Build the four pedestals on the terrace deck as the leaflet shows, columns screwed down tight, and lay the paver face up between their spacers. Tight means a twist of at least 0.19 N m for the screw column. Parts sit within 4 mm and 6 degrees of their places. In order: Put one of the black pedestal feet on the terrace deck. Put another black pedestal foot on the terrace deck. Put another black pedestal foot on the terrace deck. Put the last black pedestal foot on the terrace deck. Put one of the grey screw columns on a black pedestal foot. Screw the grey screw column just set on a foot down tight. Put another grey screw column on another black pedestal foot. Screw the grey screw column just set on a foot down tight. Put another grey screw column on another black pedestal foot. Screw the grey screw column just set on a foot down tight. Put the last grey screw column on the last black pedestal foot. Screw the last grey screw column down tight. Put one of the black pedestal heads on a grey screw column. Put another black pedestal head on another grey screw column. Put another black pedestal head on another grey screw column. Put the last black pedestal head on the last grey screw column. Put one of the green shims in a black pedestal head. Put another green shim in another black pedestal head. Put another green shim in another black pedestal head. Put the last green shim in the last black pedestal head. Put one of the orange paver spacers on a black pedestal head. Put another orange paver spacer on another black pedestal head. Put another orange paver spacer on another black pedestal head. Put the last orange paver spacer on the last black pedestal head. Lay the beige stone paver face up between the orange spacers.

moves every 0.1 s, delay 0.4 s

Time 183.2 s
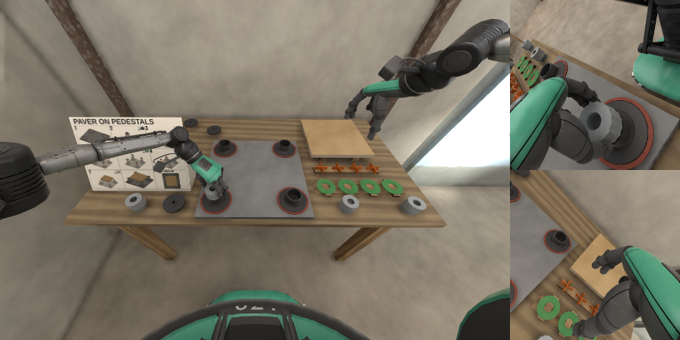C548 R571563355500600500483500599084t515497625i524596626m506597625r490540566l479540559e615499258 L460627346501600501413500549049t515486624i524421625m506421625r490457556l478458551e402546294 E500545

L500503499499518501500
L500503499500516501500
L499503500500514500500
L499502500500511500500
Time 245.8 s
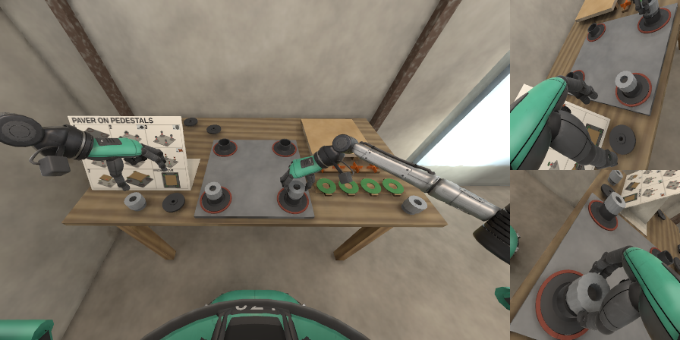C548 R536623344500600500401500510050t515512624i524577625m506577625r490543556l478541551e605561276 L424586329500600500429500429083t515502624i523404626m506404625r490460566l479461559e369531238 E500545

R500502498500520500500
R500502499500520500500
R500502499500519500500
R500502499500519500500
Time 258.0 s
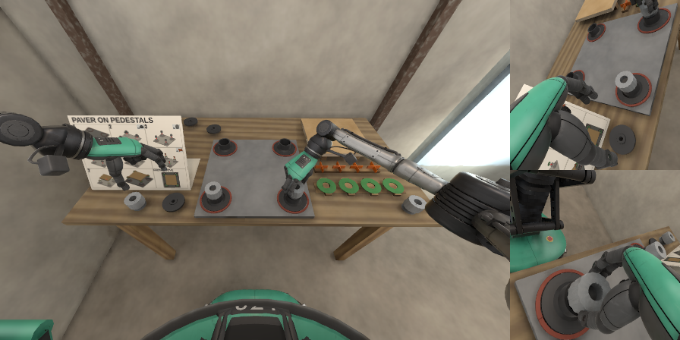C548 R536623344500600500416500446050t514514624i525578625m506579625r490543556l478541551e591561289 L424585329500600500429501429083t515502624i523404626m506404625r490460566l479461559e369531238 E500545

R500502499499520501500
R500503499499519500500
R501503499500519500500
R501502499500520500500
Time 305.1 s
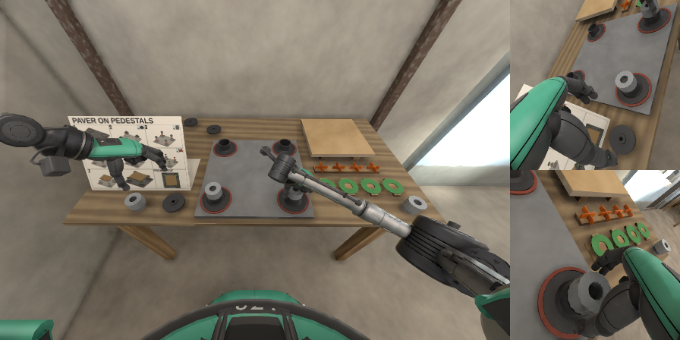C548 R536626344500600500585500552077t515501624i524592625m507592625r490540566l479539560e583580279 L424586329500600500429500429083t515502624i523404626m506404625r490460566l479461559e369531238 E500545

R500500500500474500500e525488494
R501500500500470500500
R501499500500469500500
R500499500500469501500
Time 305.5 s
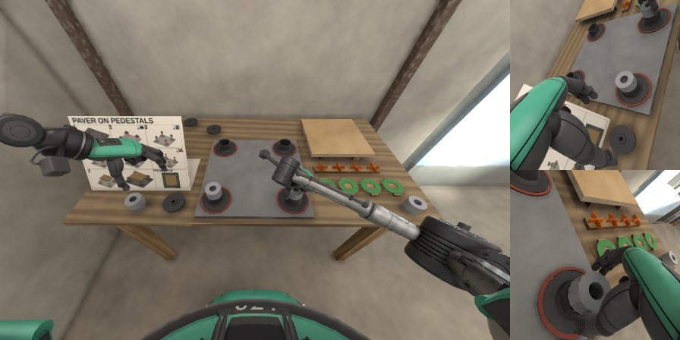C548 R536626344500600500575500566077t515501624i524592625m507592625r490540566l479539560e586579278 L424586329500600500429500429083t515502624i523404626m506404625r490460566l479461559e369531238 E500545

R500499500500469501500
R500499499500468501500
R500500499500468501500
R500500500500469501500e518481493
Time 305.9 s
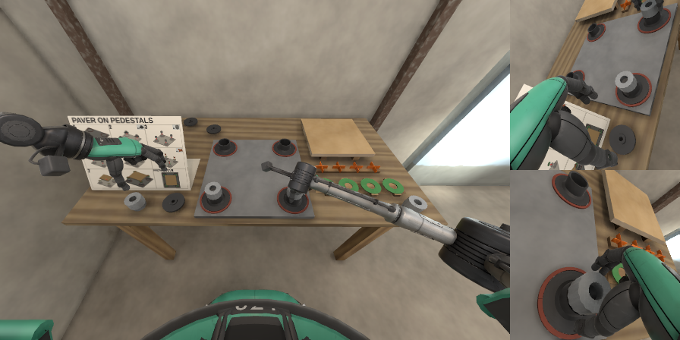C548 R536626344501600500541500591077t515501624i524592625m507592625r490540566l479539560e596574274 L424585329500600500429500429083t515502624i523404626m506404625r490460566l479461559e369531238 E500545

R500500501500469500500
R501499501500469500500
R501499500500469501500
R501500500500469501500
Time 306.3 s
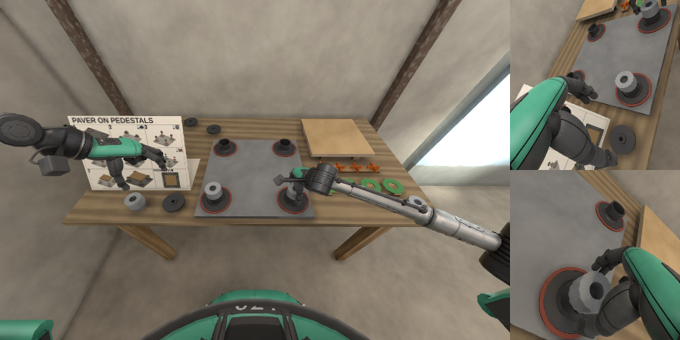C548 R536626344500600500495500600077t515501624i524592625m507592625r490540566l479539560e605567270 L424585329500600500429501429083t515502624i523404626m506404625r490460566l479461559e369531238 E500545

R500500500500469501500
R500499501500468501500
R500499501500468501500
R500499501500469500500
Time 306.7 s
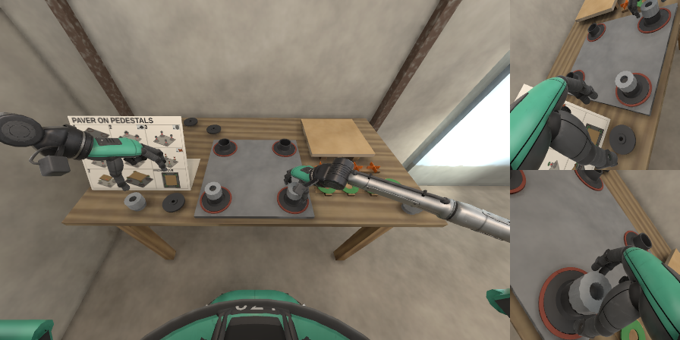C548 R536626344501600500451500587077t515501624i524592625m507592625r490540566l479539560e611560268 L424586329500600500429500429083t515502624i523404626m506404625r490460566l479461559e369531238 E500545

R500500500499469500500
R500499500499468500500
R499499500500468501500
R500499500500468501500
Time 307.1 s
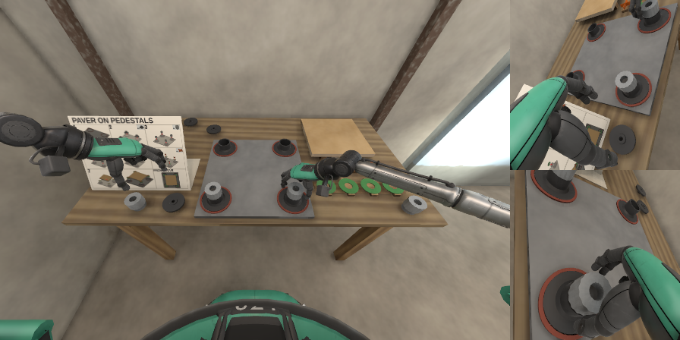C548 R536626344500600501417500556077t515501624i524592625m507592625r490540566l479539560e611556271 L424585329500600500429500429083t515502624i523404626m506404625r490460566l479461559e369531238 E500545

R500500500500469500500
R500500500500469500500e480501520
R500500500500468500500
R500500500500468499500
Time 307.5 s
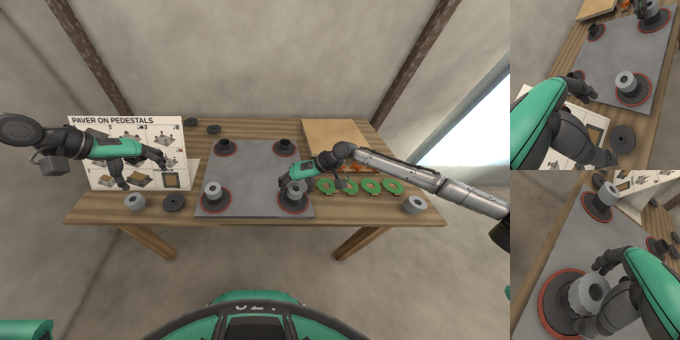C548 R536626344500600500401500513077t515501624i524592625m507592625r490540566l479539560e607558276 L424585329500600500429500429083t515502624i523404626m506404625r490460566l479461559e369531238 E500545

R500500500500469499500
R500500500500469499500
R500500500500469500500
R500500501500469500500
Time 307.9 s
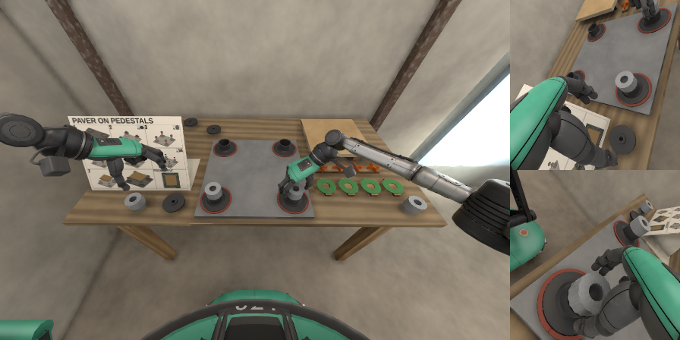C548 R536626344499600500406499466077t515501624i524592625m507592625r490540566l479539560e598559284 L424586329500600500429500429083t515502624i523404626m506404625r490460566l479461559e369531238 E500545

R500500501500472499500
R500500500500476499500e480493513
R500500500500482499500
R501499500500488499500
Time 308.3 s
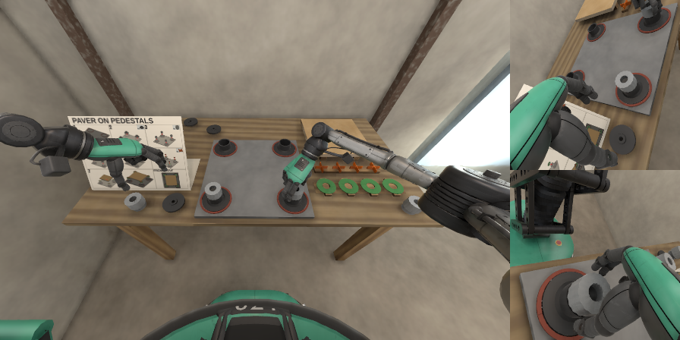C548 R536626344499600500431499428077t515501624i524592625m507592625r490540566l479539560e588559292 L424586329500600500429500429083t515502624i523404626m506404625r490460566l479461559e369531238 E500545

hold
hold
R499500500500500500500
hold
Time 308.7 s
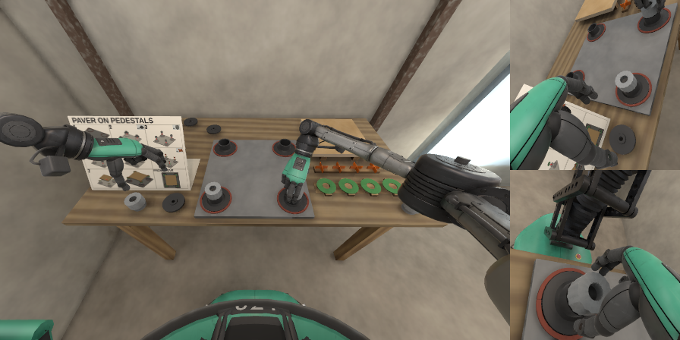C548 R536626344500600500457500410077t515501624i524592625m507592625r490540566l479539560e579557297 L424586329500600500429500429083t515502624i523404626m506404625r490460566l479461559e369531238 E500545

Rt500504500i500497500m500497500
Rt500506500i500495500m500495500
Rt500506500i500495500m500495500
Rt500506500i500495500m500495500
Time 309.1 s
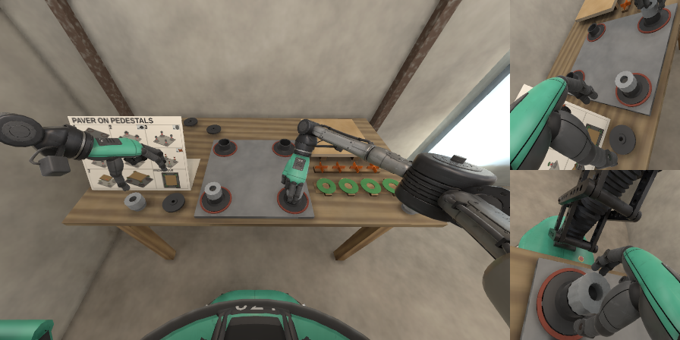C548 R536626344500600500460500408077t515501624i524592625m507592625r490540566l479539560e578557298 L424586329500600500429500429083t515502624i523404626m506404625r490460566l479461559e369531238 E500545

Rt500505500i500495500m500495500
Rt500505500i500495500m500495500
Rt500505500i500495500m500495500
Rt500504500i500495500m500495500
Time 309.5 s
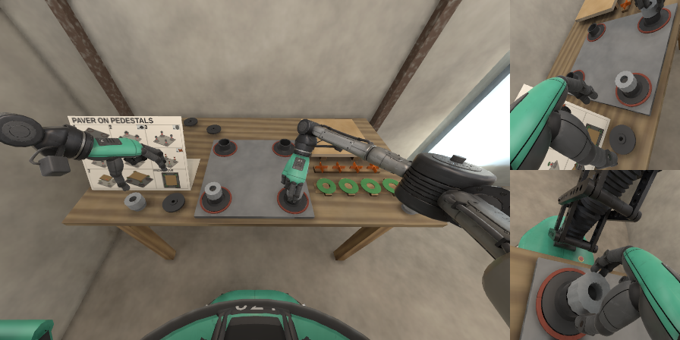C548 R536626344500600500460500408066t515506624i524587625m506587625r490540566l479539560e578557298 L424586329500600500429500429083t515502624i523404626m506404625r490460566l479461559e369531238 E500545

Rt500499500i500495500m500495500
Rt499500500i500499500m500499500
Rt500513499i499495500m500495499r500501499l500500499
Rt502527496i499490499m500490497r500500497l500500497
